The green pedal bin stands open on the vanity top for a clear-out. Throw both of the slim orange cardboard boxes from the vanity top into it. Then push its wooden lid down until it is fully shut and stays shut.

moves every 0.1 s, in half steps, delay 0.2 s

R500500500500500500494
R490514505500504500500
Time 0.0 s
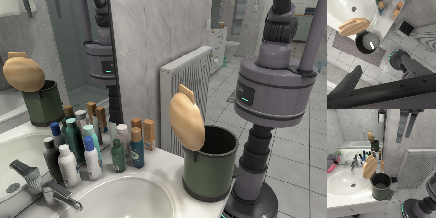C529 R544525412500600500475500597110e597467470

R474534512500510500482
R455554519501516503500
R440570523500520504471
R433578526500522504500
R431582527500524504492
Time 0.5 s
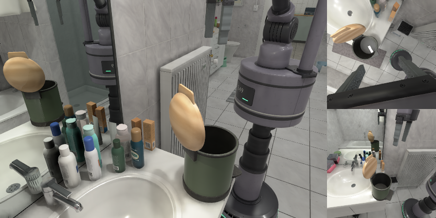C529 R536534415499600500484500599083e595468470

R431582527500524504500
R431582527501524506494
R431582527501524506500
R429582528500524507495
R429584528498522506500
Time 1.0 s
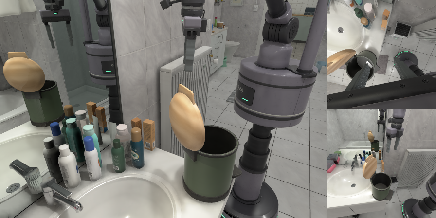C529 R518556422497600501506499600067e584476469

R431582527498522506500
R429582528500522507500
R428582527501522506495
R429584526500522504500
R431584527498522506500
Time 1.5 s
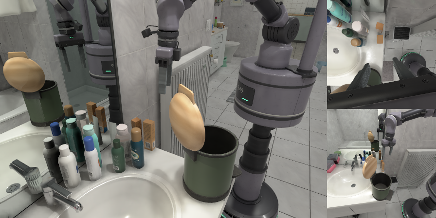C529 R499579430494600503527499596057e570490469

R440572523500520507500
R450556518500514507500
R467536510500508504500
R485516505
hold
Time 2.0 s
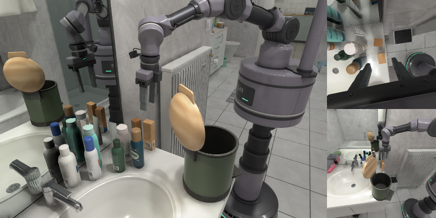C529 R484598436492600504543499590057e559511469

hold
hold
R498504499
R500520500500502500500
R503540499
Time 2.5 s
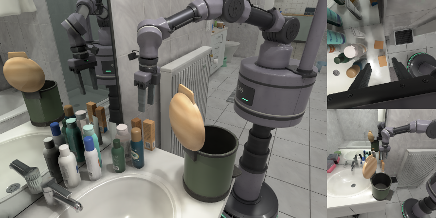C529 R483599436492600504544500590057e558513469

R503552499
R501556498499502502500
R500552500
R500548500
R500544500
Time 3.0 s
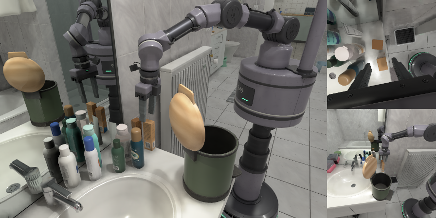C529 R483611436492600504546500589057e557518468

R498538499
R498522499
hold
hold
R500498500500500500464
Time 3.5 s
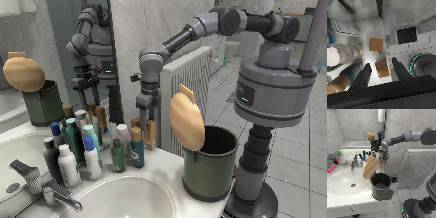C529 R483620436491600504546500589057e556524468

hold
hold
hold
hold
hold
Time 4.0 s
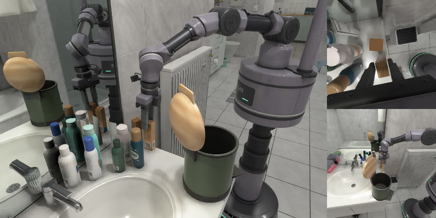C529 R483620436491600504546500589027e556524468

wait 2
R500474500500500500490
R500444500
R502416501
R506402499499498497500
R515396488
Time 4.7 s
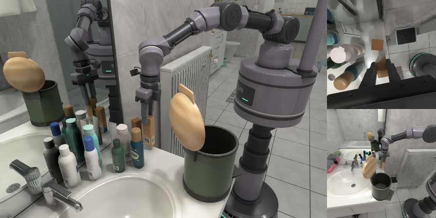C529 R483612436491600504546501589026e556520468

R527398477502498497500
R545412460
R559426445501496498500
R566438438501494498500
R571444434499494497500
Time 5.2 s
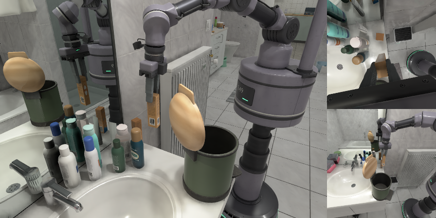C529 R490586429492600504544500590025e562504467

R573450431499496497500
R574454429501494498500
R578460427501494498500
R580466428498494499500
R580472428498492499500
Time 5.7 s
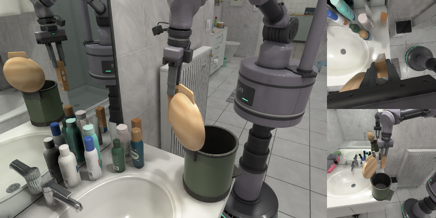C529 R510572411492600504539500592025e574492460

R578478431499492497500
R563484443501494498500
R546490458500494500500
R526494478
hold
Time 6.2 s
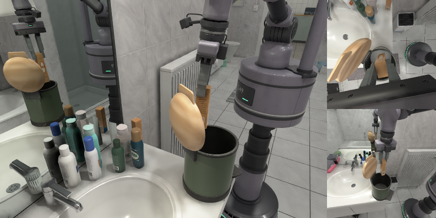C529 R529566394491600504533499594025e585489453

R500500500
hold
R500504500
R500528500
R500556500
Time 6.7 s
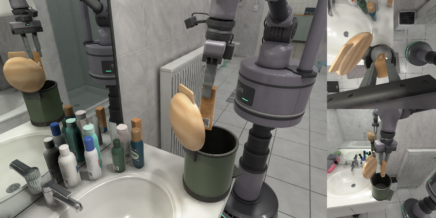C529 R531565392492600503532500595025e587488452

R498580499
R498594499
R500604500
R500604500
R501604498
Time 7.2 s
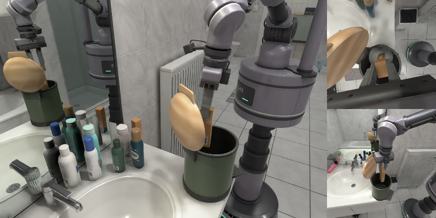C529 R531582392492600504532499595025e585493449

R498600499
R500586500
R500566500497500501518
R500536500
hold
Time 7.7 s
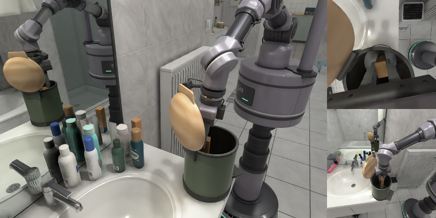C529 R531611392492600503532499595025e581505445

hold
hold
hold
hold
hold
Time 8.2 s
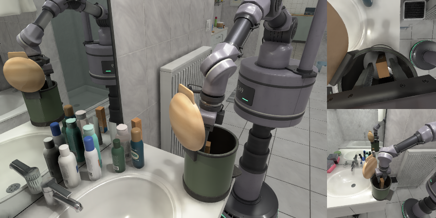C529 R531613392492600503532500595043e581507444

R500476500
R500448500
R498426503500498500500
R492416509502492501504
R483432520502482501500
R472460532501470503506
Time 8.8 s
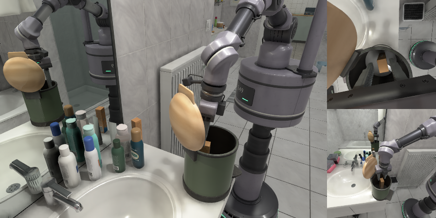C529 R531604392491600502532501595043e582501446

R466484538500464504500
R465496539500464504503
R461504542500466504500
R454508546500466504500
R444510550500464504500
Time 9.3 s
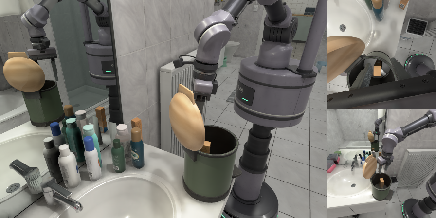C529 R523594400488599499505502600052e581492454

R439510551500464504500
R435512553500464504500
R430514557498464506503
R423514560498464506500
R421512561498466506500
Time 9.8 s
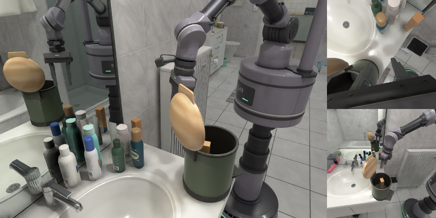C529 R508596414486599493471503596052e574492462

R419514560498466506500
R416514560500464507500
R416514560500464507500
R420514558498466506500
R434512548500472504500
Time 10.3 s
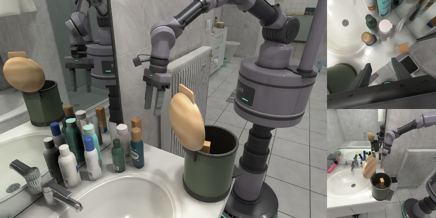C529 R487600430484598487440502580055e562500472

R451510535500480504500
R474506519500490504500
hold
hold
R498500499
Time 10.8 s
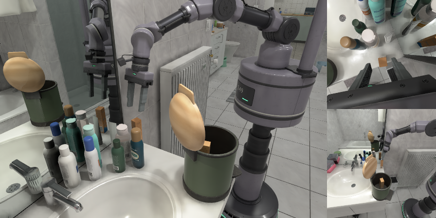C529 R471603442485597482424500565055e553513479

hold
R500500500
R501502498
R501518498500502500500
R499536497498506499500
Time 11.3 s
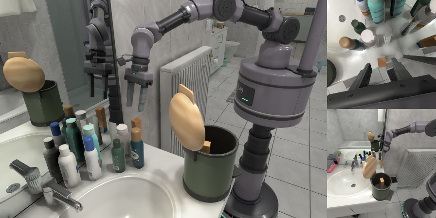C529 R471603442484597482424499565055e553513479

R499546497498506499500
R498546499500504500500
R498544499
R498542499
R500538500
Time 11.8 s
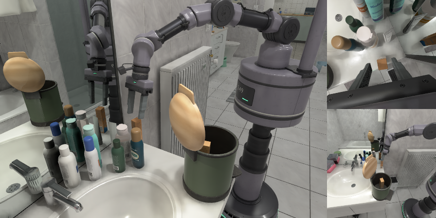C529 R471612441484597483426500568055e552518478

R500534500
R500520500
hold
hold
R500498500500500500466
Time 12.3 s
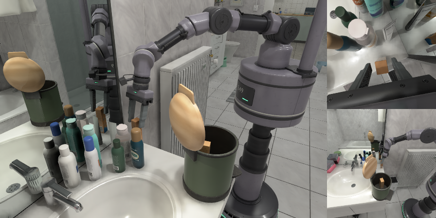C529 R471621441484597483426500568055e551525478

hold
hold
hold
hold
hold
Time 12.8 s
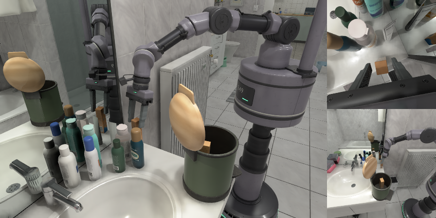C529 R471621441484597483426500568055e551525478

hold
hold
hold
R500500500500500500490
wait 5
R500474500500502500504
R500444500
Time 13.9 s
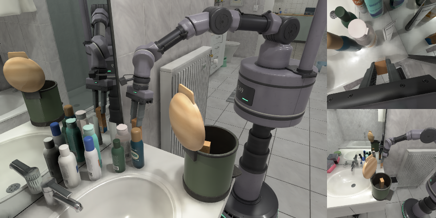C529 R471621441484597483426500568026e551525478

R503418499
R505402496
R515398488501498498500
R530402476501496498500
R550416459501494498500
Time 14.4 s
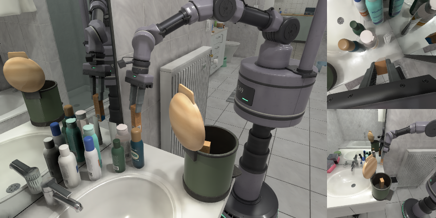C529 R471602441483597482427500568026e554513479

R565432447501494498500
R573448438501492498500
R578456434501490498500
R579458432499490497500
R579458432499492497500
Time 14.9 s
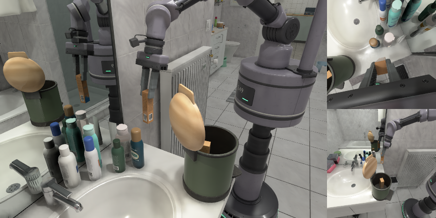C529 R487583427484597482423499564026e564494474

R580462430499492497500
R580464430501490498500
R580464428501488498500
R578466427499488497500
R576472423499486497500
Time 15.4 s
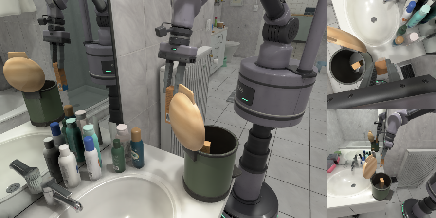C529 R506573411485597481419499558026e578482468

R574480419499486497500
R570488417500484500500
R563496417500482500500
R553500429498484499500
R536502447498486499500
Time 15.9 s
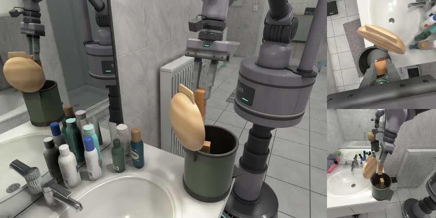C529 R528566387489597480411499546026e587480460

R520502472
R505500492
hold
hold
R500528500
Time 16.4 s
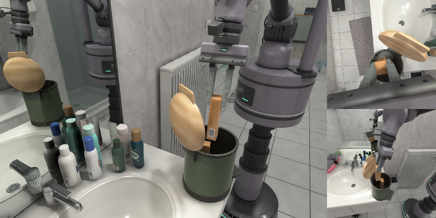C529 R535566378491597479408500539026e589484454

R500558500
R500582500
R498594499
R500602500
R500604500497498501500
